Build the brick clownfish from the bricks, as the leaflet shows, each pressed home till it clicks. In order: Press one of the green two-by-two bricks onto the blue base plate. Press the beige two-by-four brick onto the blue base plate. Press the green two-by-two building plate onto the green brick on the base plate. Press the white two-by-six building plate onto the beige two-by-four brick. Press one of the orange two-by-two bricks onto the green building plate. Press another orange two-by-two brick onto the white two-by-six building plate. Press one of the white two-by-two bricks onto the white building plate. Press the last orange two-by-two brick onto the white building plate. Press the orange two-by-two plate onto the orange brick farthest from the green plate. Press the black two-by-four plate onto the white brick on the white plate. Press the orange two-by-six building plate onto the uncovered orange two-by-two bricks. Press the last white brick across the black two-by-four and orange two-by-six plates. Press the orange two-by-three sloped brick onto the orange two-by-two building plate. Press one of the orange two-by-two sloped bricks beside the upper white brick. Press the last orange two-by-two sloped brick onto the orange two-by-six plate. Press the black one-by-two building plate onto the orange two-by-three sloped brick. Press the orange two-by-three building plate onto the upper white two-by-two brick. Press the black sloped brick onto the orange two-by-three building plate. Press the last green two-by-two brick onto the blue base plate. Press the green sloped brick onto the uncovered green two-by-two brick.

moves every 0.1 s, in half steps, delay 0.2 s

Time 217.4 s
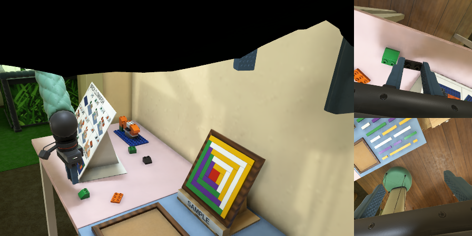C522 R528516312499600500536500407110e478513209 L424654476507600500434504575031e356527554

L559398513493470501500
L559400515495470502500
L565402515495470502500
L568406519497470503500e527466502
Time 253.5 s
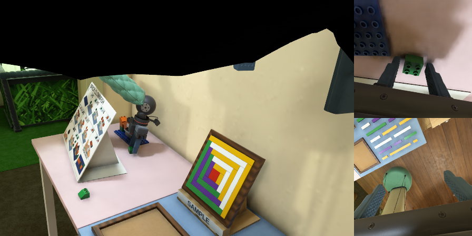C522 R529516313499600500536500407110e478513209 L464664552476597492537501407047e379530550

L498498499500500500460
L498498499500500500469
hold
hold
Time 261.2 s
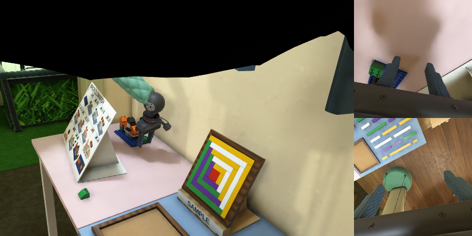C522 R529516312499600500536500407110e478513209 L476654547482597518439504421047e386525549

L506478384504462500500e544512481
L504478383505462498500e547512480
L497478384506460496500e535512484
L486480389504458491500e520514489
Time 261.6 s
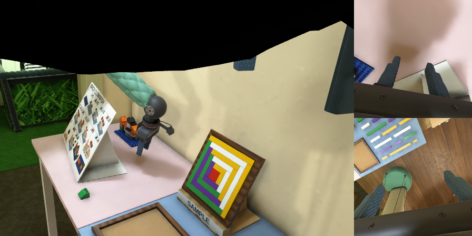C522 R528516312499600500536500407110e478513209 L477650523478596516462507408047e390525547

L464486397504456489500e499514497
L439494411503454486500e476516506
L418508426502456484500e459522510
L404520433503456482500e448524511
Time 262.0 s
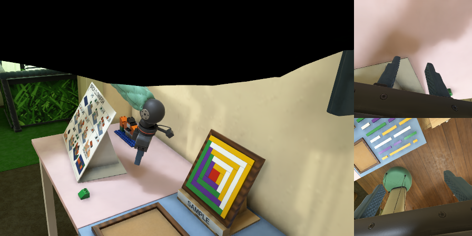C522 R529516312499600500536501407110e478513209 L475647500479597514491512401047e393526546

L403526441502460484500e446528511
L403526442500460483500e445530508
L410520440498462484500e445528508
L409516437493462484500e441526507
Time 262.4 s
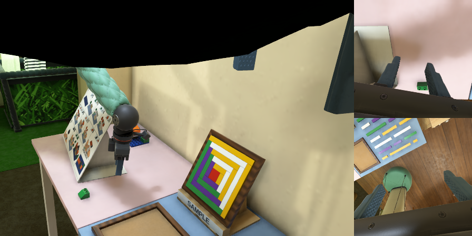C522 R528516312499600500536500407110e478512209 L460649486486598511520514403047e381530549

L421512445491468486500e447522504
L430508455492474488500
L454512471492482493500
L474518485493488495500
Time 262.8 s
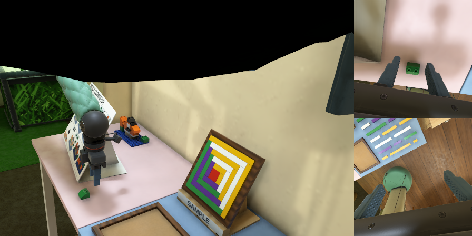C522 R529516312499600500536501407110e478513209 L440654473496600506549507413047e368535551

L491514494
L496506499
hold
hold
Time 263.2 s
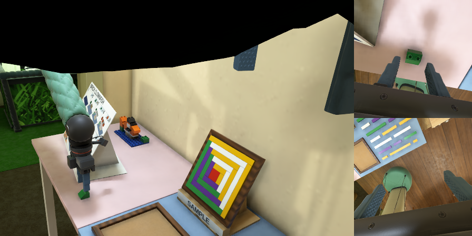C522 R529516312499600500536500407110e478513209 L433657468500600502557502418047e363538551

hold
hold
hold
hold
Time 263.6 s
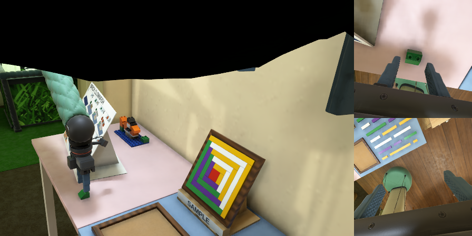C522 R529516312499600500536500407110e478513209 L433657468500600502557502418047e363538551

L497500501
hold
L497498501
hold
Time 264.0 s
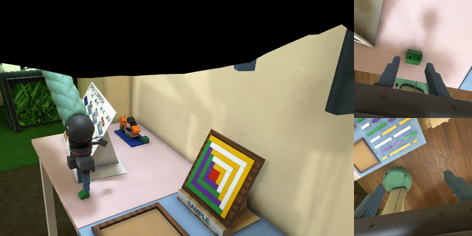C522 R529516312499600500536500407110e478513209 L433657468500600502557502418047e363538551

L497502501
L498512499
L499524497
L499530497
L500528500
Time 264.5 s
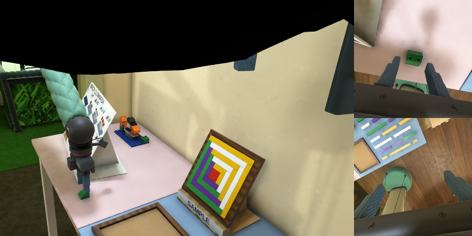C522 R529516312499600500536500407110e478513209 L433659468500600502557502418047e363538551

L499520502
L497512501
L496504500e512502498
Le511498500
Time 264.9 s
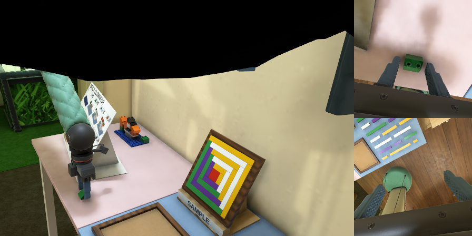C522 R529516312499600500536500407110e478513209 L434664468500600502557502418047e364542549

hold
L500498500500500500460
L500498500500500500460
L497498501500500500460
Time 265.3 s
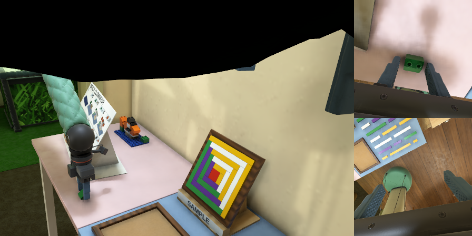C522 R529516312499600500536500407110e478513209 L433665468500600502557502418047e365542549

L497498501500500500490
L497498501500500500490
L498498499498500499490
hold
hold
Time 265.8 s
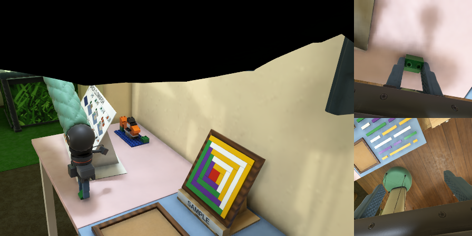C522 R529516312499600500536500407110e478513209 L433665468499600502556502418030e365542549

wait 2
L502484501
L509470499500504500500
L534458501500514500500
L562456508500522500500e548478498
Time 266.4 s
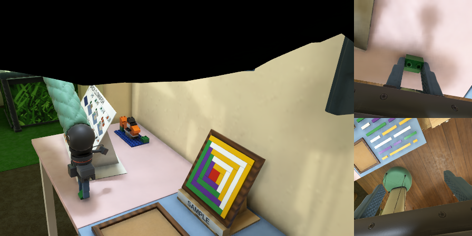C522 R529516312499600500536500407110e478513209 L434664468500600501557501418030e365541549

L589458519500530500500e564474496
L605464529500536500500e570474492
L611470536500538500500e572478488
L612472538500536500500e572478486
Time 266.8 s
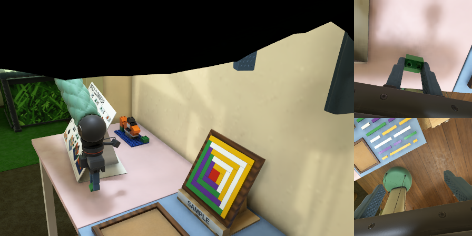C522 R528516312499600500536500407110e478513210 L445656470500600501544501410030e372537550

L611480540501536498500e574484482
L609486546501538498500e570486481
L588494566501536498500e549490485
L566496587501536498500e526486493
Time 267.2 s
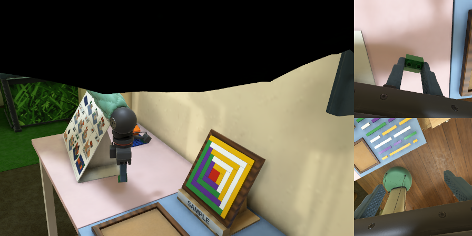C522 R529516312499600500536500407110e478513209 L469651478500600501519501402030e385532547

L537496607501536498500e503482503
L513494622500536500500
L496492628500536500500
L489490623501536498500
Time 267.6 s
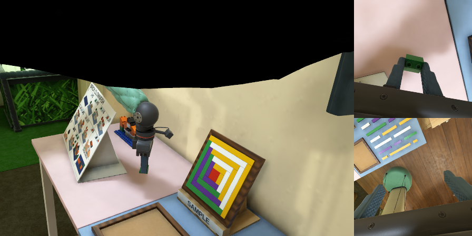C522 R529516312499600500536500407110e478512209 L484650494501600501493501400030e390528547

L487488618501536498500e474486511
L485488617500538500500e479486509
L485488619500538500500e482488508
L484490621500538500500e483494506
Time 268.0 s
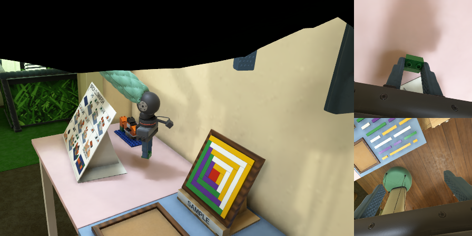C522 R528516312499600500536500407110e478513209 L482649519501600500468501405030e381524551

L486488620501536498500e488498504
L488486622503536499500e493500501
L487486618503536499500e500504500
L488486616502534501500e505506498
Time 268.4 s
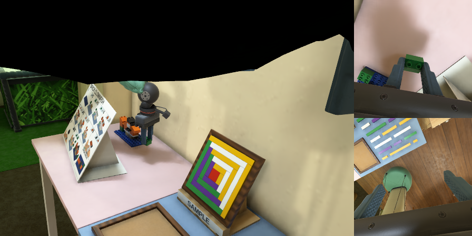C522 R529516312499600500536500407110e478513209 L480647544501600500444500417030e375521553

L487484607500530500500e508508497
L490488584500526500500e513510494
L491500561503520499500e517514494
L491518537503514499500e527520492
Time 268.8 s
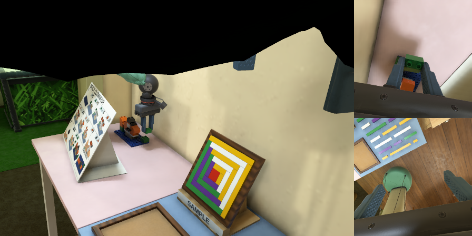C522 R528516313499600500536500407110e478513209 L478645566501600500427501431030e372521553

L491540516
L495552502
L495548496
L497530497
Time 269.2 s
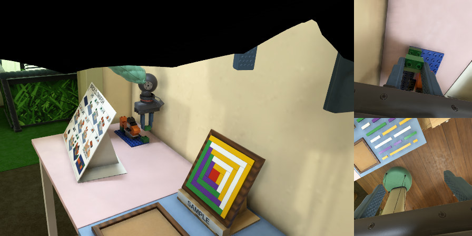C522 R528515313499600500536500407110e478512209 L476648578501600500419501441030e373523553

L498510499
hold
hold
hold
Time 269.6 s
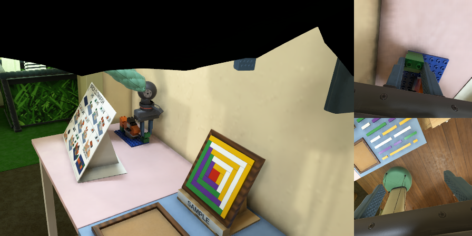C522 R529516313499600500536500407110e478512209 L476656577501600500419501441030e375527551

L499498497
hold
L499498497
L500496496
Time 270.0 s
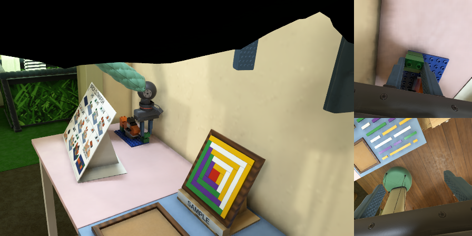C522 R528516313499600500536500407110e478512209 L476656578502600500419501441030e375527551

hold
L499496497
hold
hold
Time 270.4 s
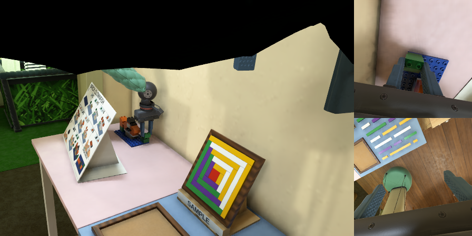C522 R529516313499600500536500407110e478513209 L476656577502600500419501441030e375527551

L493502501
L490508504
L491510505
L495506502
L496508500
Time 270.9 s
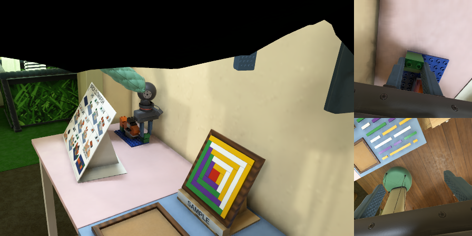C522 R529516313499600500536500407110e478513209 L475657577502600500419501441030e375528551

hold
hold
hold
hold
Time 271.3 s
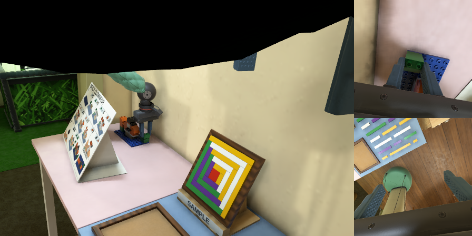C522 R528516312499600500536500407110e478513209 L475657578501600501419502441030e376528551

L496502500
L496498500
L495496502
hold
L495500502
